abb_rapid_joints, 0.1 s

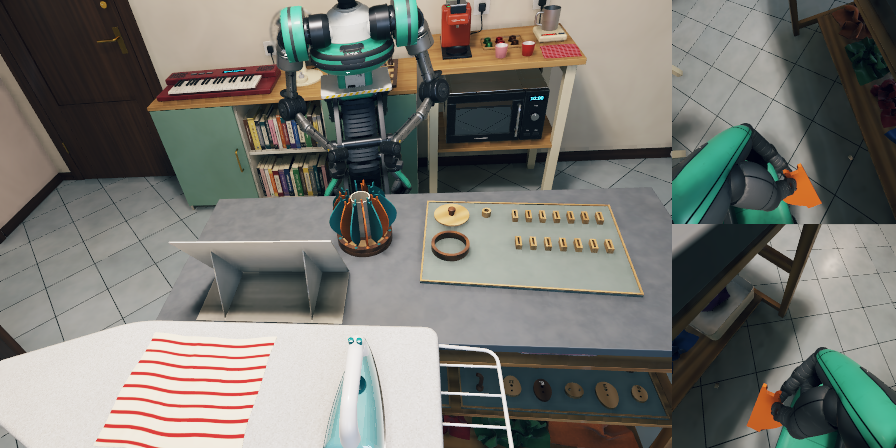R joints -2 13 -34 91 -8 -76 138, 350 -105 641, 27 44 -86, -4 -88 -47, 0, tips 16 40 123, 16 54 124, 7 45 63, -10 43 56, -22 41 51. L joints 7 21 -45 91 6 -78 147, 360 100 653, 25 -48 -84, 7 -86 51, 0, tips 16 -41 124, 17 -54 125, 6 -45 63, -10 -43 56, -22 -42 51. Torso joints 314. Base. Camera 1800 -18 1764, -77 -7 -63, 2 99 -13
T_ROB_R: MoveAbsJ [-2.2,13.1,-34.3,90.6,-7.7,-75.7,138.3], vmax, fine, tool0;
T_ROB_R: g_MoveTo 0.0;
T_ROB_R: Set_thumb [16.1,39.7,123.3];
T_ROB_R: Set_index [16.4,54.3,124.2];
T_ROB_R: Set_middle [6.6,45.1,63.0];
T_ROB_R: Set_ring [-10.1,43.3,55.7];
T_ROB_R: Set_little [-21.9,41.4,51.3];
T_ROB_L: MoveAbsJ [6.6,21.2,-44.6,91.2,5.5,-77.6,146.7], vmax, fine, tool0;
T_ROB_L: g_MoveTo 0.0;
T_ROB_L: Set_thumb [15.7,-40.6,124.3];
T_ROB_L: Set_index [16.6,-54.5,125.4];
T_ROB_L: Set_middle [6.4,-44.9,62.5];
T_ROB_L: Set_ring [-10.3,-43.3,56.0];
T_ROB_L: Set_little [-22.0,-41.9,50.8];
Set_torso [314.3];
Set_base [0.0,0.0,0.0];

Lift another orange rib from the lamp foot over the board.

T_ROB_R: MoveAbsJ [-2.3,13.4,-34.2,92.5,-8.1,-76.3,138.4], vmax, fine, tool0;
T_ROB_R: Set_thumb [17.6,47.0,121.0];
T_ROB_R: Set_index [17.3,46.7,121.4];
T_ROB_R: Set_middle [6.6,45.1,62.9];
T_ROB_R: Set_ring [-10.3,43.6,55.4];
T_ROB_R: Set_little [-21.5,41.4,51.4];
T_ROB_L: MoveAbsJ [6.6,21.6,-44.2,93.1,5.0,-78.2,146.8], vmax, fine, tool0;
T_ROB_L: Set_thumb [17.9,-51.6,120.4];
T_ROB_L: Set_index [18.2,-44.2,121.3];
T_ROB_L: Set_middle [6.4,-44.9,62.4];
T_ROB_L: Set_ring [-10.6,-42.8,55.6];
T_ROB_L: Set_little [-21.6,-41.8,50.7];
Set_torso [290.1];
